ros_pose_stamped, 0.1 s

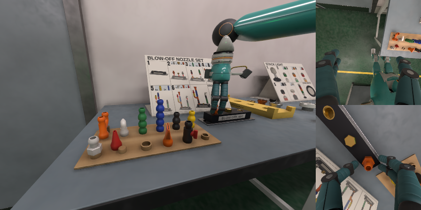R 485 -323 56, 0 0 -100, -82 57 0, 45, tips 0 -32 145, 12 30 147, -12 30 146. L 464 246 338, 0 0 -100, 0 -100 0, 126, tips 0 75 145, 12 -74 147, -12 -74 147. Base. Head -16 15. Camera 189 -25 162, 93 -26 -26, -27 -96 0
right_pose: {position: {x: 0.4846, y: -0.3226, z: 0.0557}, orientation: {x: 0.462, y: -0.887, z: 0.000, w: 0.003}}
right_gripper: {position: 0.0448}
right_thumb: {thumb_x: 0.0000, thumb_y: -0.0317, thumb_z: 0.1454}
right_index: {index_x: 0.0115, index_y: 0.0301, index_z: 0.1466}
right_middle: {middle_x: -0.0115, middle_y: 0.0303, middle_z: 0.1463}
left_pose: {position: {x: 0.4642, y: 0.2455, z: 0.3380}, orientation: {x: -1.000, y: 0.000, z: 0.000, w: 0.000}}
left_gripper: {position: 0.1261}
left_thumb: {thumb_x: 0.0000, thumb_y: 0.0752, thumb_z: 0.1454}
left_index: {index_x: 0.0115, index_y: -0.0741, index_z: 0.1465}
left_middle: {middle_x: -0.0115, middle_y: -0.0741, middle_z: 0.1465}
base: {forward: 0.0000, left: 0.0000, turn_left: 0.000}
head: {pan: -0.273, tilt: 0.261}

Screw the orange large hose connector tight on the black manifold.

right_pose: {position: {x: 0.4848, y: -0.3229, z: 0.0551}, orientation: {x: 0.640, y: -0.769, z: 0.000, w: 0.002}}
right_gripper: {position: 0.0449}
right_thumb: {thumb_x: 0.0000, thumb_y: -0.0320, thumb_z: 0.1454}
right_index: {index_x: 0.0115, index_y: 0.0303, index_z: 0.1465}
right_middle: {middle_x: -0.0115, middle_y: 0.0307, middle_z: 0.1462}
left_pose: {position: {x: 0.4641, y: 0.2453, z: 0.3381}, orientation: {x: -1.000, y: 0.000, z: 0.001, w: 0.001}}
base: {forward: 0.0000, left: 0.0002, turn_left: 0.000}
